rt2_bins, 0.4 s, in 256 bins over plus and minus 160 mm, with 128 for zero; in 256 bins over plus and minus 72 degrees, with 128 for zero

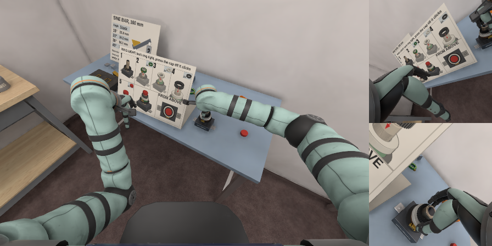R 549 -103 948, 0 2 -100, 90 -43 -1, 53, tips 13 7 105, 18 72 105, 4 72 105. L 432 194 1064, 0 0 -100, -100 0 0, 81, tips 13 10 103, 18 -89 104, 3 -90 105. Base. Head 0 50. Camera 91 0 1463, 61 0 -79, 0 -100 0

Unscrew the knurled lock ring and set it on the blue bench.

0 128 128 128 128 128 102 88 128 128 128 128 128 128 128 128 128 128 128 128 128 128 128 0 128 128 128 128 128 128 128 128 128 128 128 128 128 128
